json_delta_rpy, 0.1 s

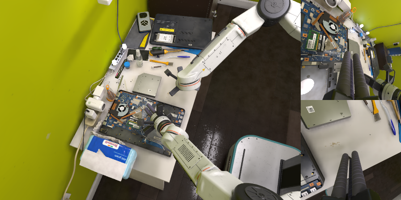R 696 -148 805, 21 -35 -91, 48 -78 40, 12. L 786 49 882, 66 -56 -50, 17 -54 83, 10. Camera 594 423 1805, 19 -40 -90, -94 -34 -5

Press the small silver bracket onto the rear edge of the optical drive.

{"right": {"position": {"x": 15.2, "y": -9.6, "z": 1.6}, "rotation": {"roll": 2.6, "pitch": 1.5, "yaw": -2.9}, "grip": 0.08}, "left": {"position": {"x": 6.5, "y": -12.9, "z": -6.0}, "rotation": {"roll": -0.2, "pitch": 2.1, "yaw": 1.6}}}
